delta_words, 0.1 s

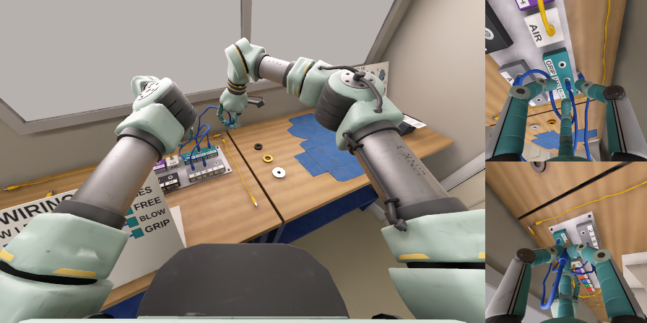R -47 351 536, -19 96 19, -51 7 -86, 7, tips 0 -13 144, 10 5 144, -10 5 144. L -259 445 563, 18 97 16, -64 -1 77, 34, tips 0 24 146, 22 -12 146, -22 -13 147. Base. Head 0 46. Camera 577, 0 72 69, 100 0 0

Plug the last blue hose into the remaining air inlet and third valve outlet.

R right 8 up 26 away 14 tipaway 2 cw 11 tipleft 3 open 17t499527480i473481476m527479475 L left 1 up 30 near 1 tipaway 0 open 1t500500500i501499501m500500500 B500500500
